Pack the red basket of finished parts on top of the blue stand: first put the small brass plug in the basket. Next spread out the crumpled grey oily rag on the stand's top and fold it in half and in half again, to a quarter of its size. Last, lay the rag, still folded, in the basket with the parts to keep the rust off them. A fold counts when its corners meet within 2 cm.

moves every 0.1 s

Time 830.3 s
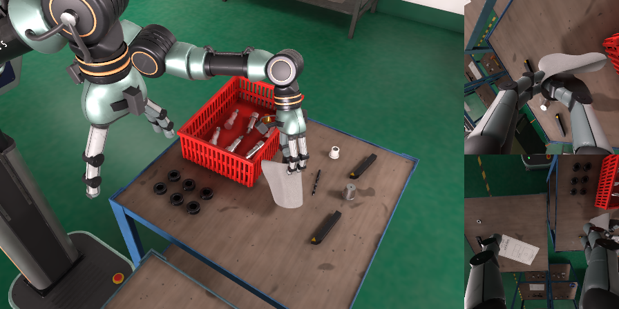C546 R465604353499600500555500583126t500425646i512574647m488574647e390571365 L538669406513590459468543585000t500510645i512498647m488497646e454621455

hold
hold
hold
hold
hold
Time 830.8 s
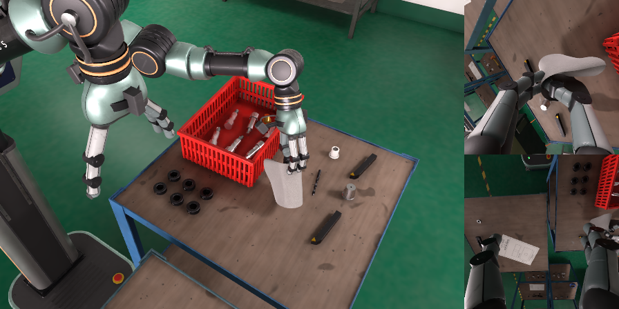C546 R465604353499600500555500583126t500425646i512574647m488574647e390571365 L538669406513590459468543585000t500510645i512498647m488497646e454621455

hold
hold
hold
hold
hold
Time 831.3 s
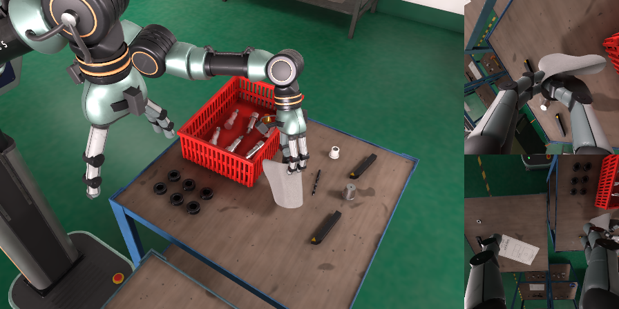C546 R465604353499600500555500583126t500425646i512574647m488574647e390571365 L538669406513591460468542585000t500510645i512498647m488497646e454621455

hold
hold
hold
hold
hold
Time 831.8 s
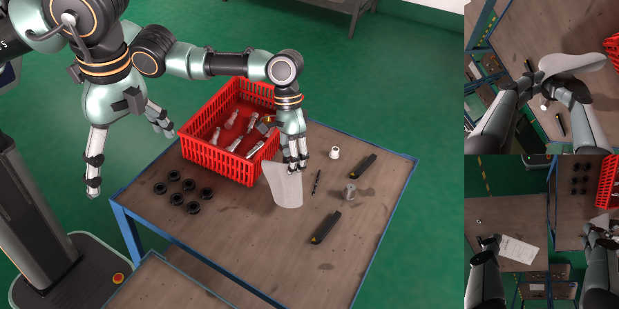C546 R465604353499600500555500583126t500425646i512574647m488574647e390571365 L538669406513591460468542585000t500510645i512498647m488497646e454621455

hold
hold
hold
hold
R502500497503502495500t500506500i500494500m500494500e504511492 L494496498500503500500
